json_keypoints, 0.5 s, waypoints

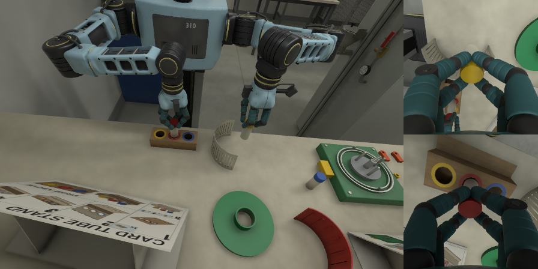R 395 7 117, 0 0 -100, -34 94 0, 0, tips 19 -8 130, 19 7 130, -19 11 131, -19 -12 131. L 438 243 188, 0 0 -100, 100 10 0, 0, tips 19 9 130, 19 -7 131, -19 -10 131, -19 11 131. Base. Camera 842 79 574, -66 4 -75, -3 100 8
{"right": {"points": [395.6, 7.3, 237.0, 398.6, -2.3, 117.0, 391.9, 16.5, 116.9], "thumb": [19.1, -7.8, 129.6], "index": [18.6, 6.9, 130.3], "middle": [-18.6, 10.9, 130.7], "ring": [-18.6, -11.6, 131.4]}, "left": {"points": [437.2, 243.6, 308.4, 447.7, 244.0, 188.4, 427.8, 242.1, 188.4], "thumb": [19.2, 8.7, 130.0], "index": [18.6, -6.9, 130.9], "middle": [-18.6, -10.4, 130.6], "ring": [-18.6, 11.4, 131.3]}, "base": [0.0, 0.0, 0.000]}

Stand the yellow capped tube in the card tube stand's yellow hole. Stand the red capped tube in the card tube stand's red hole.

{"right": {"points": [395.9, 5.6, 222.7, 398.9, -4.0, 102.7, 392.1, 14.8, 102.7], "thumb": [18.6, -3.4, 127.7], "index": [18.6, -2.6, 126.1], "middle": [-18.6, 1.2, 126.6], "ring": [-18.6, 0.0, 126.6]}, "left": {"points": [437.1, 243.6, 308.6, 447.6, 244.0, 188.6, 427.7, 242.1, 188.5], "thumb": [18.4, 6.1, 128.8], "index": [18.6, 1.1, 127.7], "middle": [-18.6, -4.1, 128.3], "ring": [-18.6, 2.0, 127.8]}, "base": [0.0, -0.1, 0.000]}
